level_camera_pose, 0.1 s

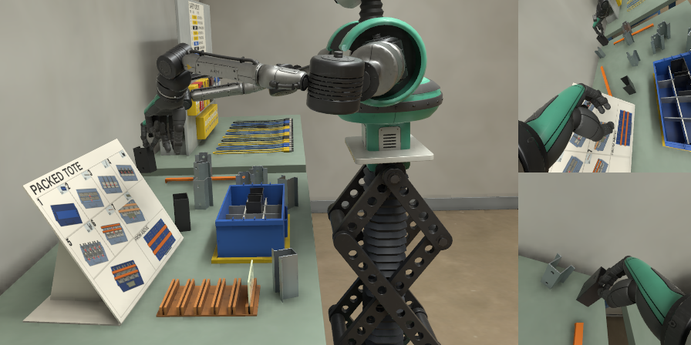R -395 374 1854, -19 98 8, -90 -20 38, 0, tips 15 41 123, 23 52 125, 6 52 125, -10 42 56, -22 42 51. L -201 243 1197, 0 100 0, 46 1 -89, 24, tips 15 -27 124, 24 -67 125, 6 -66 125, -10 -40 66, -22 -39 59. Base. Camera 507, -1 25 97, 100 4 0
R401594714481598508410480538000t500500500i500500500m500500500r500500500l500500500 L450561549500600500546501411024t500500500i500500500m500500500r500500500l500500500 B500500500

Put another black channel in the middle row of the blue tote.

R401587714481598508410479538000t505535480i495479489m498482488r500500501 Lr500500499l501501500
